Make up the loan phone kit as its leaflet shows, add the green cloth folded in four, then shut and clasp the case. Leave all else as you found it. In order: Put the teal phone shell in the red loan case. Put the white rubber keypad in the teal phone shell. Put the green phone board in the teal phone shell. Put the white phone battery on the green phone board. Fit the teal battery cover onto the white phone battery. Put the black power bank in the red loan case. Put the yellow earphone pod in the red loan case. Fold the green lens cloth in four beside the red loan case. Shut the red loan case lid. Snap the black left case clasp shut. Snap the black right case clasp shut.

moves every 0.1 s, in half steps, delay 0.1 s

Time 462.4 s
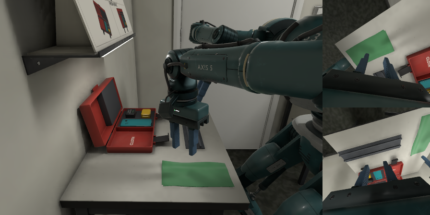C525 R528567413461592494499493400040e544518492 L515579356504600496422506563042e549513293

R453488543506502524500 L513514495501464502500
R447490536504502525500 L514518497502464504500
R442488531505500527500 L514518497502466504500
R442488531505500527500 L514518497502464504500
R440490532503500526500 L513518495501464502500
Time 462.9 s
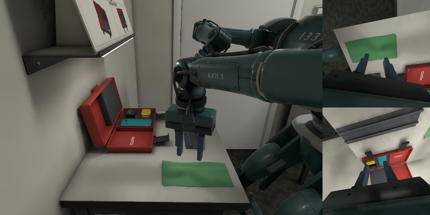C525 R514563423441581499499498400040e549517499 L519584355502600498406503535042e551514290

R440492532503502526500 L515518494501464502500
R445492532503502523500 L513516495502468504500
R452490528502500521500 L513514495502470504500
R462492523502500517500 L510512497501476502500
R472494515502500512500 L508510498501482502500
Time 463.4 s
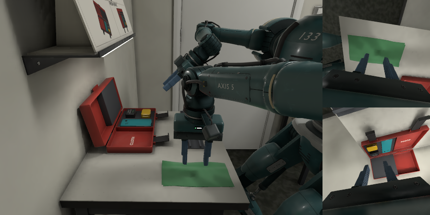C525 R501561431427568501499500400040e553519504 L522588354500600500400500507042e553516287

R484496509502500508500
R495498503
hold
hold
hold
L497508499
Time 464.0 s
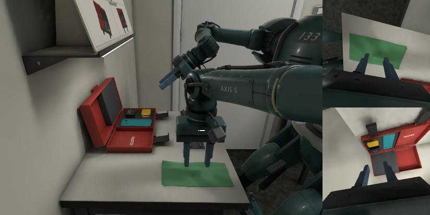C525 R499561432424565501499501400040e553519505 L522588354500600500400500503042e554517286

L495518498e496500505
L496522497
L497520499
L500516500
L500510500
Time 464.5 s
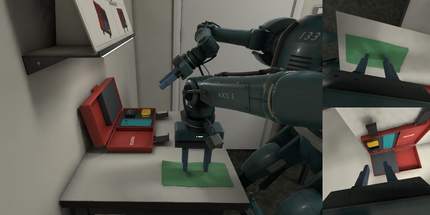C525 R499561432424566501499501400040e553519505 L522593353500600500400500504042e553518287

L500504500
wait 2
L500502500
L500504500
L500506500
L500506500
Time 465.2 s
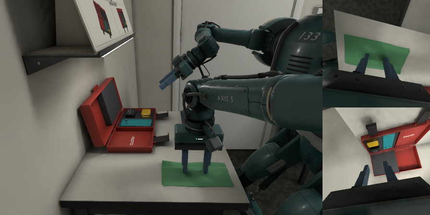C525 R499561432424566501499501400040e553519505 L522594353499600500400499504042e553518287

L500506500
L500506500
L500508500
hold
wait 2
L500508500500498500497
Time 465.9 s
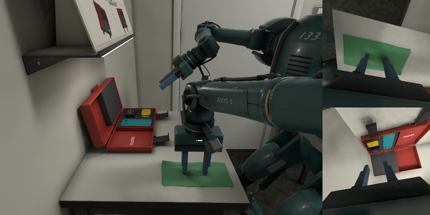C525 R499561432424565501499501400040e553519505 L521595353500600500400500504042e553519287

L500506500
L500506500500500500497
hold
L500506500500500500497
hold
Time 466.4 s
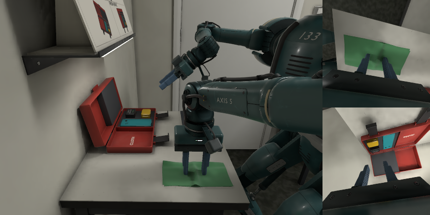C525 R499561432424566501499501400040e553519505 L521595354499600500400499503034e553519288

L502506499500500500497
hold
L499506498500500500497
hold
L500506500500500500497
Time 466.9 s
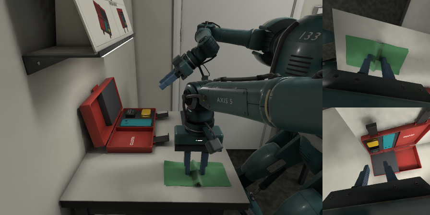C525 R499561432424565501499501400040e553519505 L521595354499600500400499503029e553519287

hold
L502506499500500500497
hold
L499506498500500500497
hold
